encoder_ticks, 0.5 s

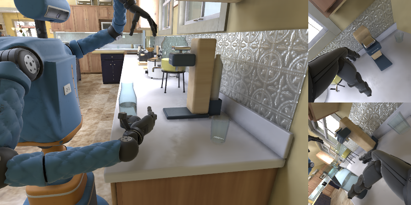R joints 14 54 -19 100 145 -52 -1, 439 -217 1023, -31 95 0, 95 31 0, 96, tips 17 -13 122, 29 106 123, 6 107 125, -18 107 121. L joints 115 21 -58 92 73 -115 63, 493 94 1330, 0 0 -100, -100 0 0, 96, tips 17 13 122, 29 -106 123, 6 -107 125, -18 -107 121. Torso joints 374. Camera 416 -889 1309, 13 93 -34, 99 -14 1
2205,2668,1828,3183,3698,1454,2035,96,17,-13,122,29,106,123,6,107,125,-18,107,121,3353,2284,1387,3091,2882,736,2762,96,17,13,122,29,-106,123,6,-107,125,-18,-107,121,374

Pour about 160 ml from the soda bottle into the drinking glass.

2231,2597,1730,3283,3582,1562,2096,96,17,-13,122,29,106,124,6,107,125,-18,107,121,3353,2284,1387,3092,2882,736,2762,96,17,13,122,29,-106,123,6,-107,125,-18,-107,121,375
